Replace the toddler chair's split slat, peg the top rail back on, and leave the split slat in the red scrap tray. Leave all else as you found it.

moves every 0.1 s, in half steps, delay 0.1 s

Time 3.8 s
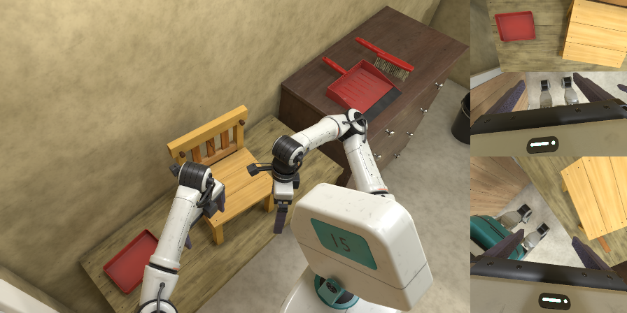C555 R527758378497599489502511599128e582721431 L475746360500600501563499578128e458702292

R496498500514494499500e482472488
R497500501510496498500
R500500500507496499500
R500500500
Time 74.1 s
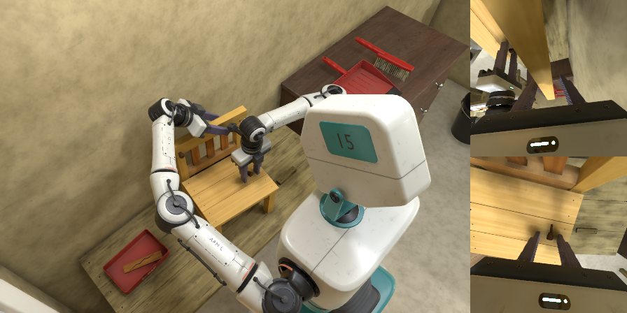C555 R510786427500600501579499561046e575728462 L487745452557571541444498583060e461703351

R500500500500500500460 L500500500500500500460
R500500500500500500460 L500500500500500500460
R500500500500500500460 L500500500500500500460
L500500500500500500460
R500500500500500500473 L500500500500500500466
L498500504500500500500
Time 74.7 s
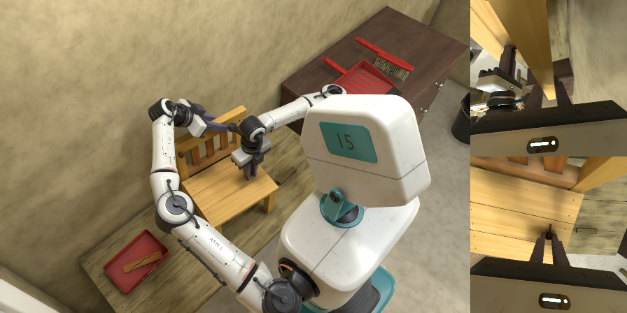C555 R510786427500600501579500561016e575728462 L488745451558571540444498583026e461703351

R500496500
R501484498
R498462504
R500440513504502502500
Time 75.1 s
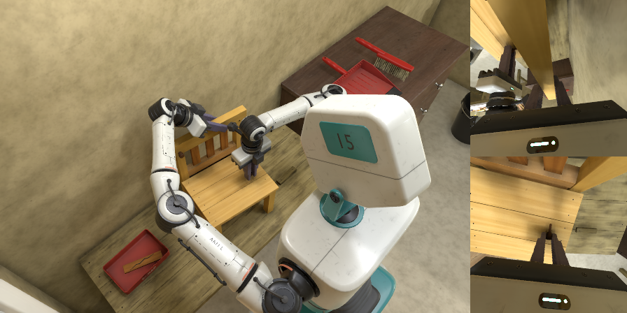C555 R510785427500600501579499561015e575727462 L487745451558571540444499583026e462703351

R501426528509504505500e512440507 Le501500503
R500416538511504508500e521424507
R497412544511506508500e520434504
R496412546511506508500e523428499
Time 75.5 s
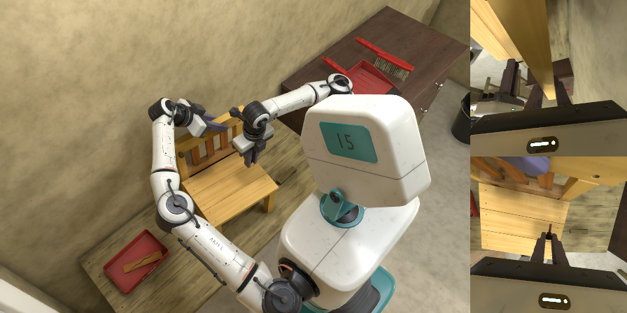C555 R510769433496600507581499559015e577715463 L487745451558571540444499583026e462703351

R493418548511504508500e522434496
R490430549510504507500e516454495
R488452544507504504500e510464494
R487476534e506474494
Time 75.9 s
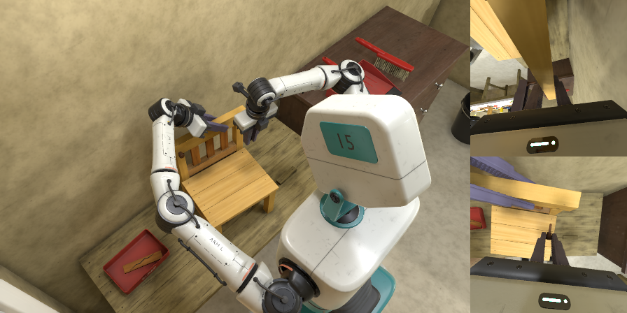C555 R508751443490598515583500556015e582702463 L488745451558571540444499583026e462703351

R490492519502500501500e502486496
R495500509
R498502504502500501500
R500502500
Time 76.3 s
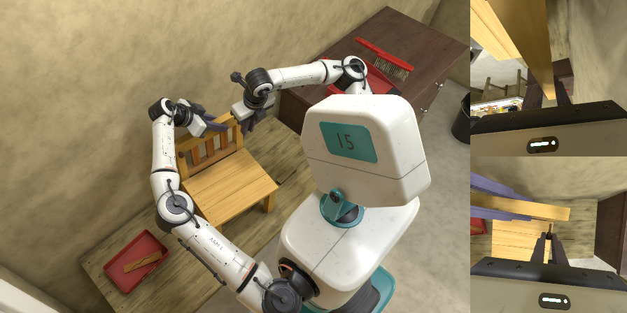C555 R506747448489598517583500555015e582698462 L487745451558571540444499583026e462703351

hold
hold
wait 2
R499502506
R498504512501498503500
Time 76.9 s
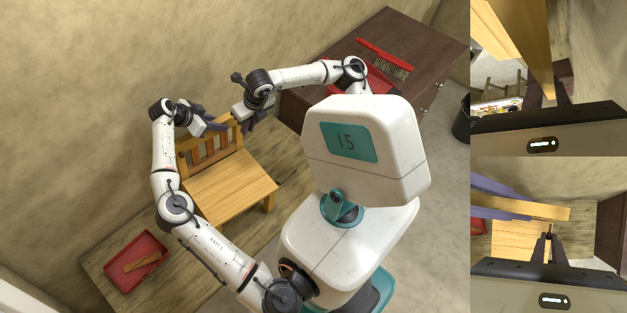C555 R507748448489598517583500555015e582698462 L487745451558571540444499583026e462703351

hold
hold
hold
hold
hold
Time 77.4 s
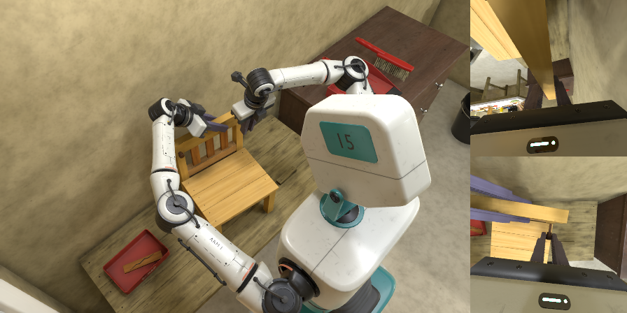C555 R506748449488598518583500556015e583699462 L487745451558571540444499583026e462703351

hold
R499500502501500498500 L499502502
R498500504
R494500506 L499504502
R494500508 L499504502
R493502510
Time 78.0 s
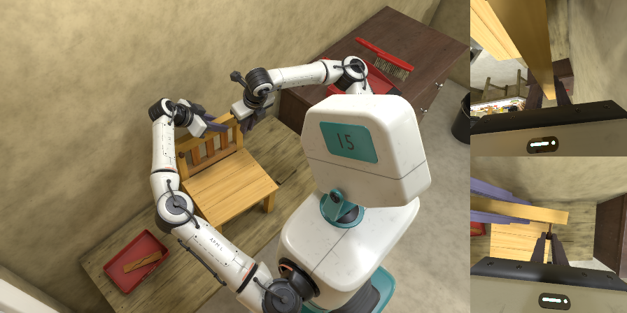C555 R506748450489598518583499556015e582699462 L488745451558571540444499583026e461703351

R494502511
R494502511
R493502512
R494502515 L500504500
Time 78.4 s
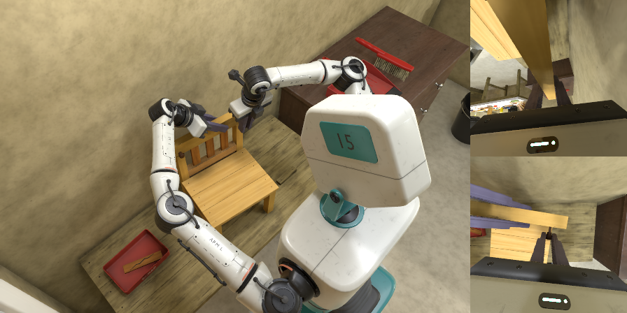C555 R505748452488598518583500556015e582699462 L488745451558571540444498583026e461703351

R493502517 L501504498
R494502515 L502504496500502500500
R494502515
R493502517 L503504495498504499500
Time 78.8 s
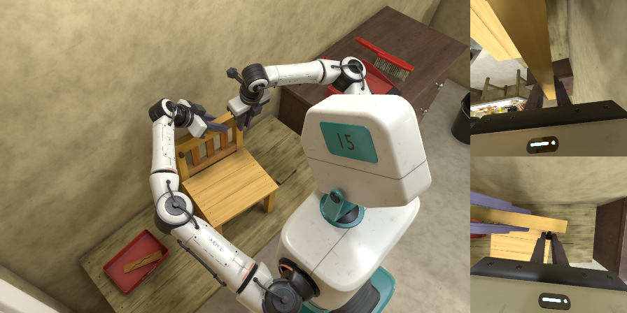C555 R503748453489598517582500557015e581699462 L488745451557571541444498583026e461703351

R490504519 L504502493498506499500
R490504519
R490502519 L507504490
R490502519
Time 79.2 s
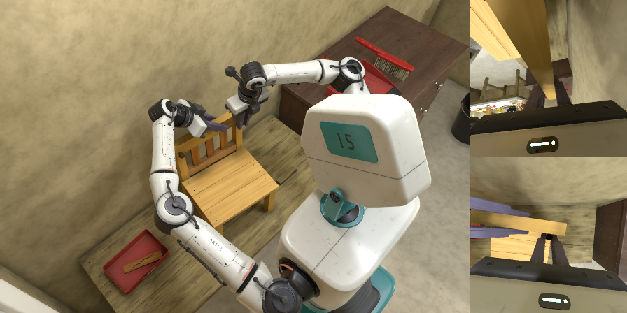C555 R502748455489598517582500557015e580699462 L487745451557571541443498582026e461703351

hold
R496500512 L510502490
R499500506 L510502490496508498500
R503500504 L509500491
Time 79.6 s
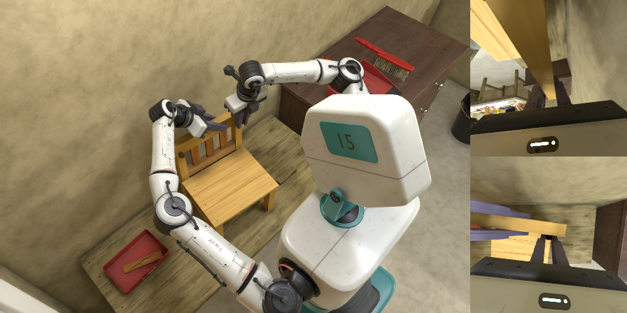C555 R502748456489598516582499557015e580699462 L487745452556571542442497581026e461703350

R504500500 L508500493496506498500
R506500497 L506498494
hold
R503500499 L502498496500502500500
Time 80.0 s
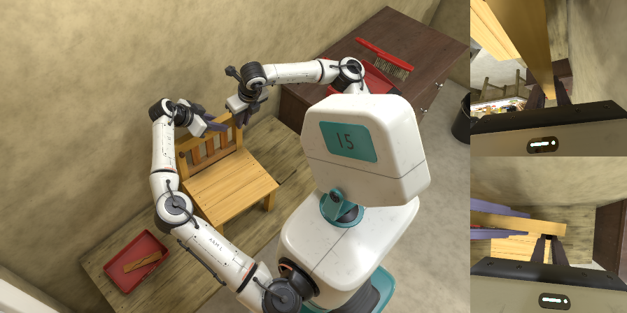C555 R502748455489598518583500556015e581699462 L487745452557571541443499582026e461703351

hold
hold
R501500498
hold
R501500498500502500525 L501498498500502500534
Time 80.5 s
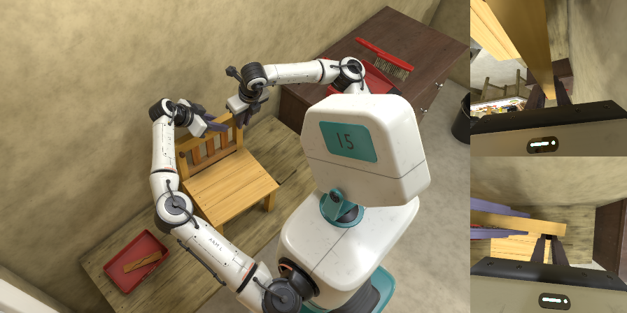C555 R503748455488598518583499556015e581699462 L488745452557571541443498582026e461703351

hold
L499498497
hold
hold
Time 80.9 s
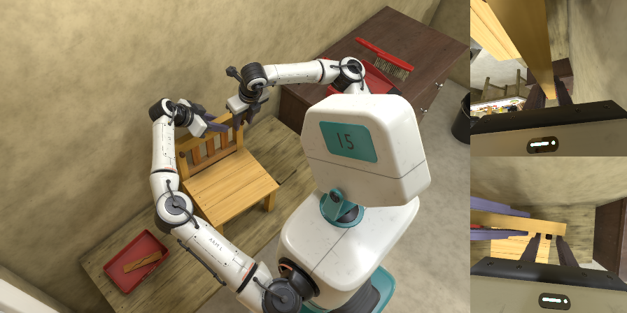C555 R503748455489598518583499555040e581699462 L488745451558571541444498583041e461703351

hold
hold
hold
R501496498 L501496498
R503490495 L497486496
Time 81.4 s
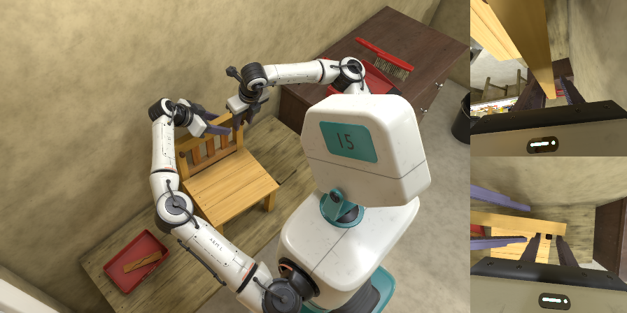C555 R503748455489598518583499555040e581699462 L488744451558571540444498583060e461703351

R507478490 L492468494
R511466483 L489450492
R521458477 L490444476
R534452470e524460493 L495446454e483462455
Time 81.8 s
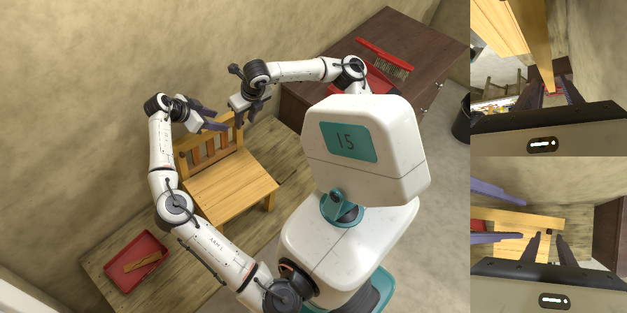C555 R505742452488598518583500555040e581697461 L486736449558571541444498583060e462700350

R546450465e536452492 L496454430
R553452460e541450490 L499462413
R551458464e540456489 L499468411
R543464471e533466488 L500472419
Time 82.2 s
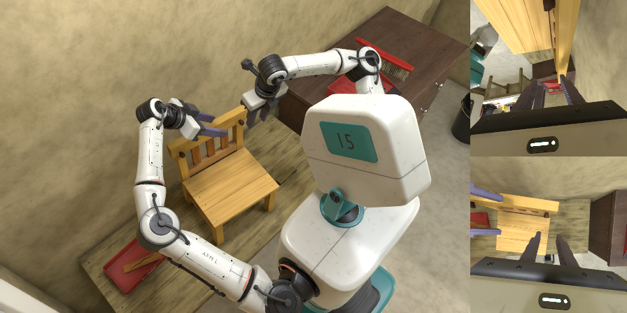C555 R515732444488598518583500556040e589688460 L485727433557571541444498583060e455692336

R533474481e526474489 L499478438
R522482489e518478491 L497486460
R513490493e512486495 L495492479
hold
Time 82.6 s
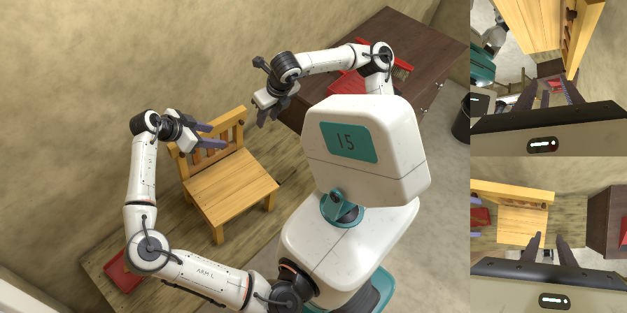C555 R521726440488598518583500555040e595681457 L484722421557571541444498583060e452690322

L498500499
hold
hold
hold
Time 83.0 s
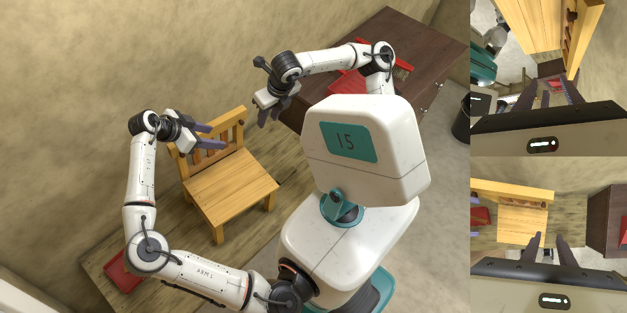C555 R522726440489598518583500555040e595681457 L484722421558571540444498583060e452690321

hold
hold
hold
hold
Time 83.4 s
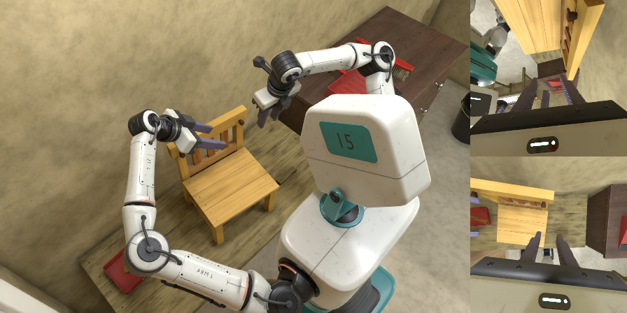C555 R522726440489598518583500555040e595681457 L484722421558571540444498583060e452690321

hold
hold
hold
hold
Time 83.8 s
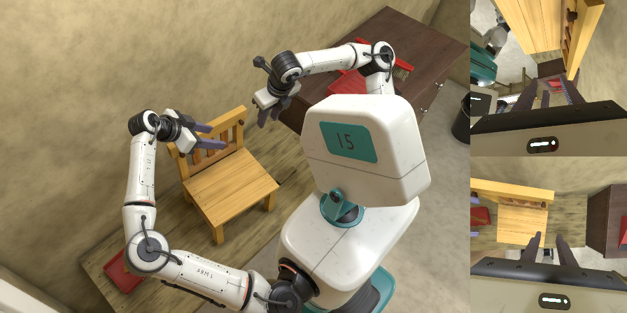C555 R522726440489598518583500555040e595681457 L484722421558571540444498583060e452690321

done
